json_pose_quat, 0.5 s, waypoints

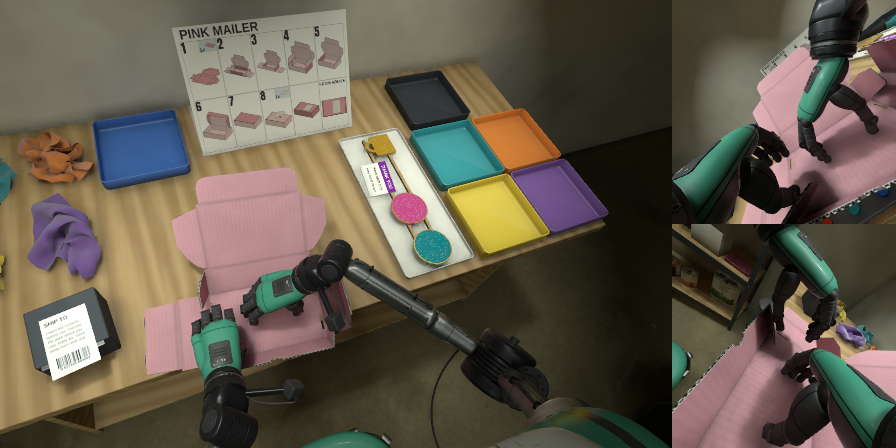R 458 19 817, 1 1 -100, 14 99 1, 72, tips 15 2 124, 21 88 125, 4 91 125, -12 91 122, -28 93 108. L 436 117 860, 41 -2 -91, -91 6 -41, 41, tips 16 -19 125, 21 -75 126, 4 -75 125, -13 -76 121, -28 -78 109. Base. Camera 182 103 1654, 45 -29 -84, -35 -93 13
{"right": {"position": [0.458, 0.019, 0.817], "rotation": [0.002, 0.068, 0.998, 0.006], "gripper": 0.072, "thumb": [0.015, 0.002, 0.124], "index": [0.021, 0.088, 0.125], "middle": [0.004, 0.091, 0.125], "ring": [-0.012, 0.091, 0.122], "little": [-0.028, 0.093, 0.108]}, "left": {"position": [0.436, 0.117, 0.860], "rotation": [0.146, -0.669, 0.713, -0.152], "gripper": 0.041, "thumb": [0.016, -0.019, 0.125], "index": [0.021, -0.075, 0.126], "middle": [0.004, -0.075, 0.125], "ring": [-0.013, -0.076, 0.121], "little": [-0.028, -0.078, 0.109]}, "base": [0.000, 0.000, 0.000]}

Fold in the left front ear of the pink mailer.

{"right": {"position": [0.457, 0.018, 0.808], "rotation": [0.000, 0.068, 0.998, 0.007], "gripper": 0.071, "thumb": [0.015, 0.004, 0.124], "index": [0.021, 0.090, 0.125], "middle": [0.004, 0.090, 0.125], "ring": [-0.013, 0.091, 0.122]}, "left": {"position": [0.464, 0.142, 0.888], "rotation": [0.128, -0.677, 0.712, -0.133], "gripper": 0.087, "thumb": [0.015, 0.009, 0.123], "index": [0.021, -0.097, 0.126], "middle": [0.004, -0.097, 0.125], "ring": [-0.013, -0.097, 0.121], "little": [-0.027, -0.096, 0.106]}}
